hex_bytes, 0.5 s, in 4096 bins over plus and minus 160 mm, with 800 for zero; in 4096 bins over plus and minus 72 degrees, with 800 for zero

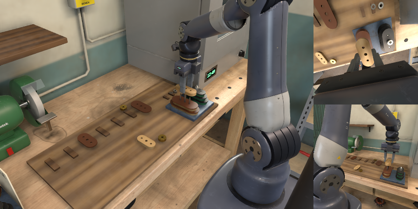R 115 527 860, 0 100 0, 65 0 76, 37. Base. Camera 1536, 0 58 82, 100 0 0

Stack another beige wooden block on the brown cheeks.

7FB7FB8D5800800800FFF800800800
